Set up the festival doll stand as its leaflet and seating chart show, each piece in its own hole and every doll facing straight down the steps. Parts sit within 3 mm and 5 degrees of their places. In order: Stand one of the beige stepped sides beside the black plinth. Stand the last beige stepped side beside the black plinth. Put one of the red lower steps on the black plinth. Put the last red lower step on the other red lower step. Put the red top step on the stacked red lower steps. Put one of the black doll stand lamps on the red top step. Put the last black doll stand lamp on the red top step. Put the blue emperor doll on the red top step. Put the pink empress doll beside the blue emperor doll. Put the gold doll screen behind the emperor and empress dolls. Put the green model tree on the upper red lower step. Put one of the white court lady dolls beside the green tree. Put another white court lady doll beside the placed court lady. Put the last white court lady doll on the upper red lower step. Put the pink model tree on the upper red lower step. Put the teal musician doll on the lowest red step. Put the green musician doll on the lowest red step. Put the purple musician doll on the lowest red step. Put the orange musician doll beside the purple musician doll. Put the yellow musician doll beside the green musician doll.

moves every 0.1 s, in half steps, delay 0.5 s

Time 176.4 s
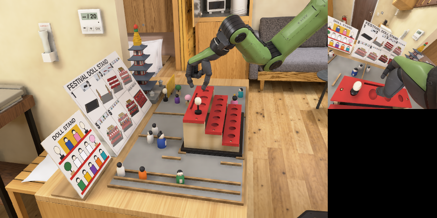C526 R526593491491599495419496558016t515525624i515568625m506543574r490540566e599583522

hold
hold
R500498500
hold
hold
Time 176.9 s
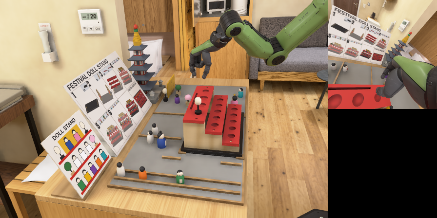C526 R529593510491599496426496567016t515525624i515568625m506543574r490540566e605583532

hold
R482496509503502499500t500498500i500502500
R457494524
R430506542506502499500
R413522559506502499500
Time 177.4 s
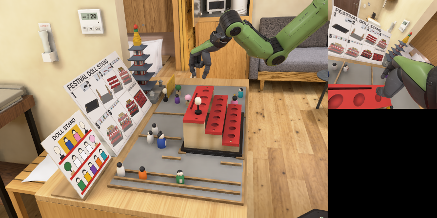C526 R529593510491599496426496567016t515525624i515568625m506543574r490540566e605583532

R406534576507504497500
R409540590506504499500
R420544598506504499500
R435546606506504499500
R450550611506504499500
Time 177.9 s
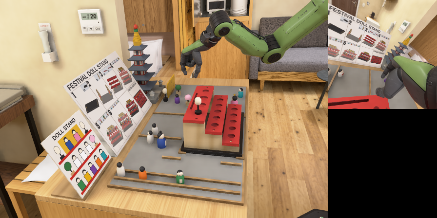C526 R516595518492600499427495568019t515523624i515570625m506544574r490540566e599579531

R461554617506504499500
R475554614504504498500
R488552606502504497500
R500548578501500498500
R505542545
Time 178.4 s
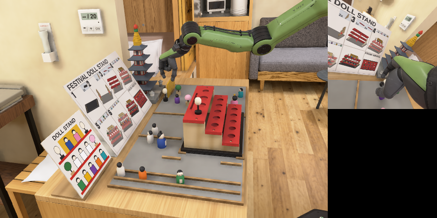C526 R497606543496600504429494571019t515523624i515570625m506544574r490540566e591569532

R506526519502498501500
hold
hold
hold
R500500500
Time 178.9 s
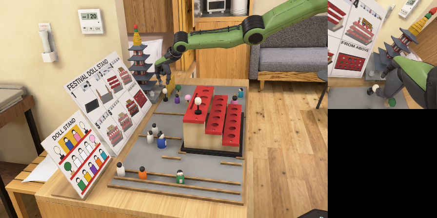C526 R494620565498600505430495572019t515523624i515570625m506544574r490540566e585561532

hold
hold
hold
hold
hold
hold
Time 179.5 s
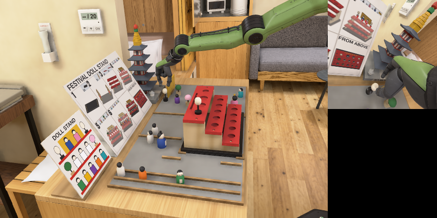C526 R494621566498600506430494571019t515523624i515570625m506544574r490540566e585561532

hold
R500508500
R500520500499500502500
R499532502495498504500
R499540502494498505500
R500534500494498505500
R501524498
R500510500498500503500
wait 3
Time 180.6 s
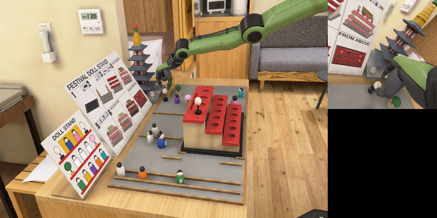C526 R494628566495600502430495571019t515523624i515570625m506544574r490540566e582558530

hold
Rt500504500i499497500
Rt500505500i499496500
Rt500505500i500496500
Rt500504500i500495500
Rt500504500i500495500
Rt500504500i500495500
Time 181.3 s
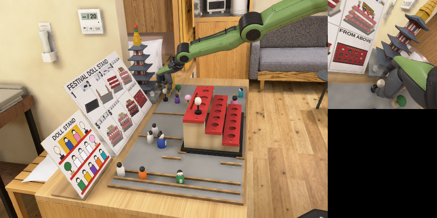C526 R494630566493600501429495571018t515524624i515570625m506544574r490540566e582557529

Rt500499500i500499500
Rt501503499i501496499m500500499r500500499
Rm500500497r500500497
Rt501506499i501495499
Rt500505499m500500497r500500497
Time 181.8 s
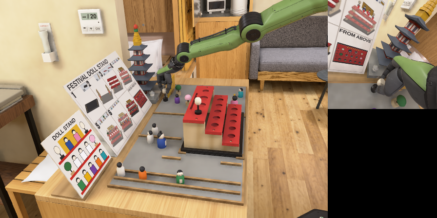C526 R494630566494600501429495571010t515530624i515564626m506543574r490540566e582557529

Ri500496499m500500497r500501498
hold
R500496500
R498482499501504498500
R496464495503508499500
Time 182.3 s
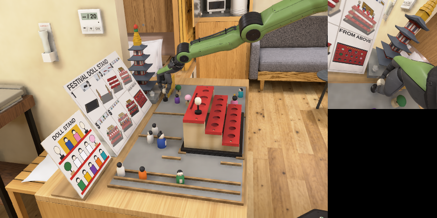C526 R494630566494600501429495571009t515530624i516563626m506544571r490540562e582557529

R493444475502508501500
R493426454502506501500
R499416434503502499500
R510414422503500499500
R523420417503498499500
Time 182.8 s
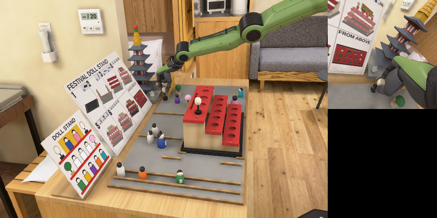C526 R494626566494600502431494573009t515530624i515563625m506544569r490541561e583559531

R537426414502496501500
R552440414502496501500
R564452413500494500500
R575466416501494498500
R583476419499492497500
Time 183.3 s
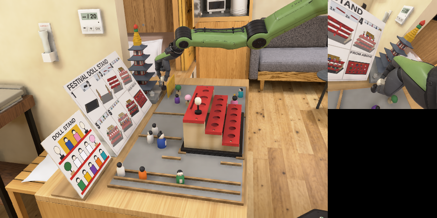C526 R495606550493600504433492574009t515530624i515563625m506544569r490541561e590567533

R590486421498492499500
R596492428497492498500
R594496438497492498500
R584500448495494497500
R558510465495494497500
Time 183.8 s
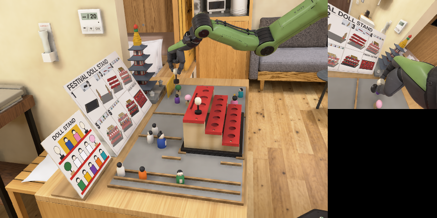C526 R512594529492600505429490570009t515530624i515563625m506544569r490541561e598575536

R534518479
R514516490
R503510495499498497500
R499504497
hold
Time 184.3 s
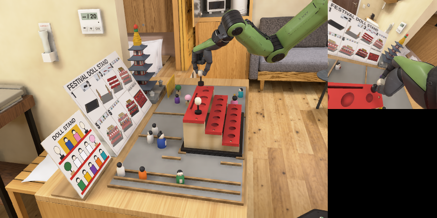C526 R533593515491600502426492566009t515530624i515563625m506544569r490541561e607582537

hold
hold
hold
hold
hold
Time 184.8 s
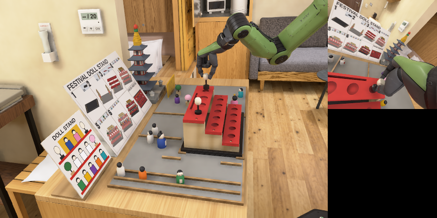C526 R536596513493600502424494565009t515530624i515563625m506544569r490541561e610584537

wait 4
R500504500499498504500
R500508500500496507500
R501506498
hold
hold
R498500499500500500500
hold
hold
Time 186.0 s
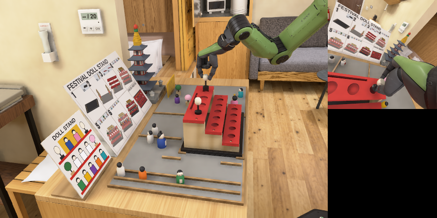C526 R536597513490600501423492563009t515530624i515563625m506544569r490541561e611584538

hold
R500500500494512498500
R500500500489524498500
R498500499487530498500
R499500497487528498500
R501500498492518497500
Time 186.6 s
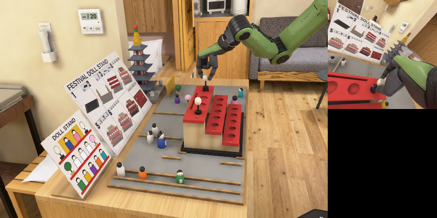C526 R536597513490599501423492563009t515530624i515563625m506544569r490541561e612585538

hold
hold
hold
hold
hold
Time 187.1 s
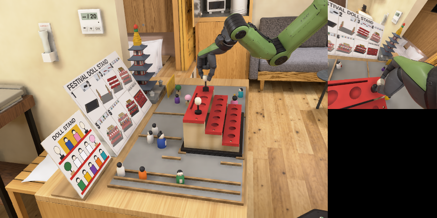C526 R536597512491599493437500578009t515530624i515563625m506544569r490541561e609585535

hold
R499500502504492501500
R501500503508482503500t501505499r500500499
R501498503511478502500
R499496502511480502500
R500500500506486502500
R501504498
R501506498
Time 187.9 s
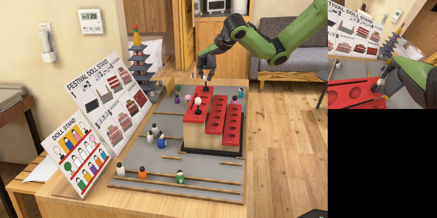C526 R536597513492600495435499576009t515530624i515563625m506544569r490541561e609584534

R500508500
R500508500
hold
R501502498500498500500
hold
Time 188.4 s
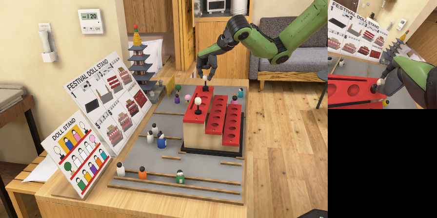C526 R536597513490600499426493567009t515530624i515563625m506544569r490541560e611585538

hold
hold
hold
R500504500t500502500i500498500
R500506500t501500500i500499500
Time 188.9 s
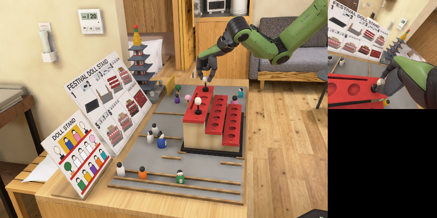C526 R536598513490600499426493567009t515530624i515563625m506544569r490541560e612585538

R500506500t500498500i500501500
R500500500t500497500i500503500
R500492500t500496500i500504500
R500482500501500498500t500498500i500504500
R502468501504500498500m500500502r500499503
R503458499r500499504
R503468499503502499500m500500502r500499504
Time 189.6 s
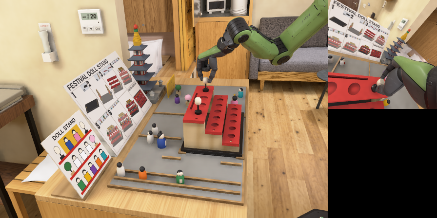C526 R536599513491600499426494567011t516528625i515564626m506544569r490541560e612585538

Rm500500502r500500503
Rm500500502
R500500500500500500500m500500502
R500500500m500500502
Rm500500502
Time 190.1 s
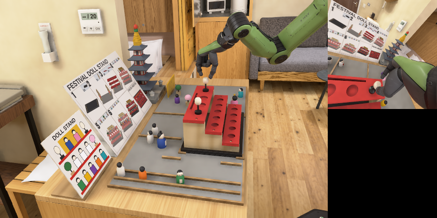C526 R536592513491600501426493567016t515525625i515568626m506544570r490540563e608583537

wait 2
Rt500499500i500502500m500500501
Rt499491501i501511501m499501511
Rt499478502i503523502m498514535
Rt500469500i506530500m498542547
Rt501472497i504523497m499554537
Ri505514497m502546516
Rt500492498m502527502
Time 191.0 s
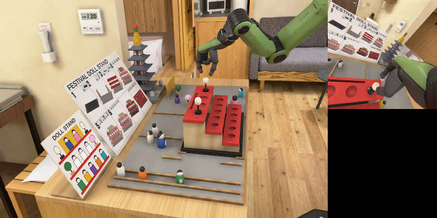C526 R536592513492600501426493567016t515525625i515569626m507543574r490540566e608583537

hold
hold
hold
hold
hold
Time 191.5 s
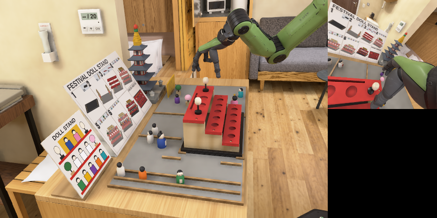C526 R536592513492600501426493567096t515490624i522604625m505599626r490540566e608583537

B500500504
B500500517
B500500535
R499500497 B500500552
R499500494 B500500561
B500500561
B500500552
